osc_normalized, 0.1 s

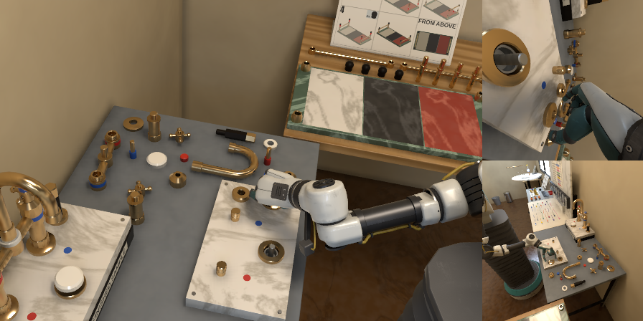R 286 -500 63, -19 -67 -71, 96 -27 0, 47, tips 15 4 125, 15 89 125, 6 43 74, -10 41 65, -21 39 59. Base. Camera 504 299 938, -12 -72 -69, -99 9 8

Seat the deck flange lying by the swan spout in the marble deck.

[0.001, -0.003, 0.017, 0.081, -0.038, -0.027, 0.02, 0.000, 0.000, 0.000, 0.000, 0.000, 0.000, 0.000, 0.000, 0.000, 0.000, 0.000, 0.000, 0.000, 0.000, 0.000, 0.000, 0.000, 0.000]
